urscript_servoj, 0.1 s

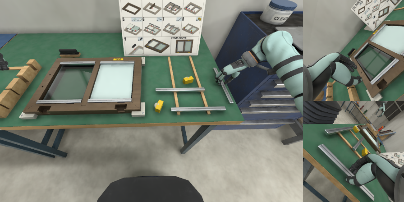R joints 57 59 -25 66 139 -114 -41, 561 -343 15, 1 0 -100, 0 100 0, 14, tips 13 24 105, 18 51 106, 3 51 105. L joints 68 123 -46 121 119 -64 46, 442 403 204, 0 0 -100, -100 0 0, 24, tips 13 -21 105, 17 -58 105, 3 -58 105. Torso joints 177. Base. Camera 182 -2 431, 56 -2 -83, -3 -100 1
servoj([0.9985, 1.0360, -0.4331, 1.1577, 2.4342, -1.9905, -0.7088]) # right
rq_move(211) # right
set_thumb([0.013, 0.024, 0.105]) # right
set_index([0.018, 0.051, 0.106]) # right
set_middle([0.003, 0.051, 0.105]) # right
servoj([1.1818, 2.1511, -0.8022, 2.1203, 2.0818, -1.1170, 0.8102]) # left
rq_move(178) # left
set_thumb([0.013, -0.021, 0.105]) # left
set_index([0.017, -0.058, 0.105]) # left
set_middle([0.003, -0.058, 0.105]) # left
set_torso([0.177])
set_base([0.000, 0.000, 0.0000])

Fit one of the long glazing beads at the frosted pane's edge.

servoj([1.0097, 1.0518, -0.4364, 1.1782, 2.4545, -1.9990, -0.6814]) # right
rq_move(255) # right
set_thumb([0.014, 0.039, 0.100]) # right
set_index([0.017, 0.042, 0.102]) # right
set_middle([0.003, 0.049, 0.104]) # right
servoj([1.1821, 2.1524, -0.8028, 2.1207, 2.0826, -1.1161, 0.8092]) # left
rq_move(179) # left
